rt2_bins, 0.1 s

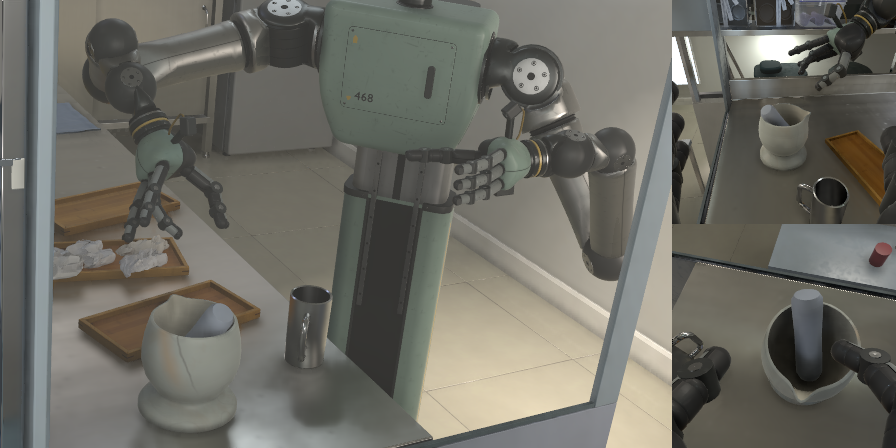R 675 -171 268, 39 65 -66, 88 -48 5, 67, tips 0 -46 145, 23 103 129, 0 39 146, -23 103 129. L 509 146 363, 62 -78 -7, -79 -61 -7, 126, tips 0 76 145, 23 -74 147, 0 -74 147, -23 -74 147. Camera 2089 330 915, -90 -19 -39, -25 96 12

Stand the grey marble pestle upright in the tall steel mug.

0 140 135 121 119 132 128 122 128 128 127 128 129 128 128 133 128 128 129 128 128 128 128 128 128 128 0 128 128 128 128 128 128 128 128 128 128 128 128
